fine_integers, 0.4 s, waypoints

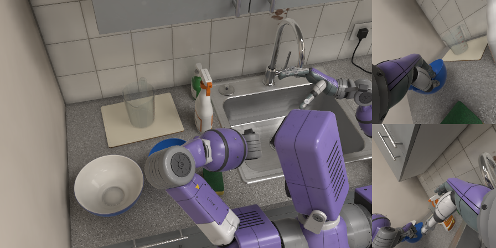R 492 -75 295, -17 96 -24, 89 25 38, 96, tips 15 -12 123, 21 106 124, 4 106 125, -13 107 122. L 441 249 113, 17 32 -93, -52 -78 -36, 0, tips 19 -42 123, 21 -55 125, 5 -50 123, -12 -48 121. Camera -269 437 1131, 64 -14 -76, -23 -97 0
49210,-7483,29546,-9515,-17655,-12352,9600,1494,-1193,12310,2112,10563,12425,394,10616,12531,-1255,10666,12163,44146,24921,11282,-26623,7944,-1102,0,1865,-4155,12283,2090,-5480,12548,461,-4963,12347,-1174,-4791,12121

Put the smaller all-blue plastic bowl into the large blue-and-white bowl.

49201,-7453,29547,-9522,-17659,-12349,9600,1493,-1193,12310,2112,10562,12425,393,10616,12531,-1256,10666,12164,43515,27385,17214,-26465,8614,-1232,48,1852,-7561,10286,1894,-2937,11222,509,-4220,11910,-1165,-4316,11827
